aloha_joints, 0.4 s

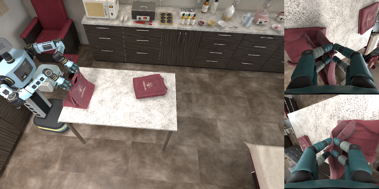R joints 101 31 -85 95 -108 85 63, 587 -89 289, 53 2 -85, -85 -1 -53, 0, tips 18 -5 131, 19 10 132, -19 8 131, -19 -8 132. L joints 91 34 -73 99 -116 93 61, 580 116 286, 53 1 -85, 85 1 53, 0, tips 19 11 129, 19 -6 127, -19 -8 128, -19 9 129. Torso joints 682. Base. Camera 1391 -883 1540, -9 55 -83, 99 17 1
[1.594, 0.590, -1.282, 1.722, -2.022, 1.616, 1.067, 0.00, 0.019, 0.011, 0.129, 0.019, -0.006, 0.127, -0.019, -0.008, 0.128, -0.019, 0.009, 0.129, 1.760, 0.539, -1.479, 1.652, -1.893, 1.480, 1.104, 0.00, 0.018, -0.005, 0.131, 0.019, 0.010, 0.132, -0.019, 0.008, 0.131, -0.019, -0.008, 0.132, 0.682, 0.000, 0.000, 0.000]

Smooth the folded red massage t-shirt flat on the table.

[1.589, 0.642, -1.269, 1.878, -1.998, 1.668, 1.160, 0.00, 0.018, -0.006, 0.121, 0.019, 0.016, 0.114, -0.019, 0.017, 0.113, -0.019, -0.017, 0.112, 1.765, 0.604, -1.467, 1.818, -1.882, 1.527, 1.195, 0.00, 0.018, 0.019, 0.117, 0.019, -0.024, 0.110, -0.019, -0.025, 0.109, -0.019, 0.025, 0.109, 0.684, 0.030, 0.002, 0.000]
